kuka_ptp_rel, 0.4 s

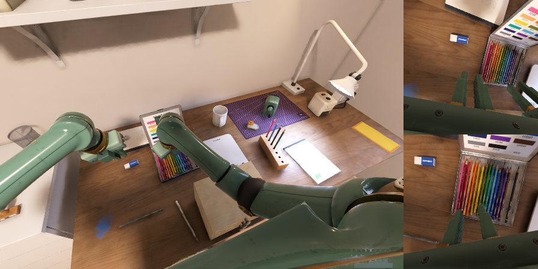R joints 29 -3 -29 87 45 -113 44, 500 -42 139, 28 12 -95, 42 -91 1, 26. L joints 59 31 -66 95 83 -95 88, 515 117 201, 25 -18 -95, 3 -98 20, 12. Torso joints 406. Base. Head -22 50. Camera 115 -29 689, 59 -24 -77, -38 -93 0

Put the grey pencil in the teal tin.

R: PTP_REL {A1 -4.69, A2 2.37, A3 -9.89, A4 8.84, A5 8.37, A6 3.64, A7 -21.10}
L: PTP_REL {A1 0.61, A2 1.03, A3 0.64, A4 0.05, A5 1.37, A6 -0.42, A7 -0.88}
